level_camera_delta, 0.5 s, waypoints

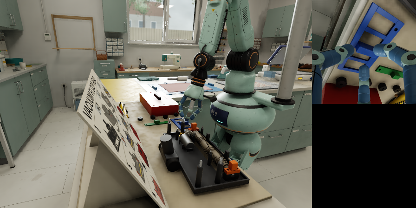R 152 300 700, -22 97 -8, -93 -24 -30, 34, tips 0 -25 147, 22 12 147, -22 13 147. Base. Camera 353, 1 33 94, 100 -2 0

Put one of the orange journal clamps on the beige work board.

R510444386510509474501t500500500i500500500m500500500 B500500500
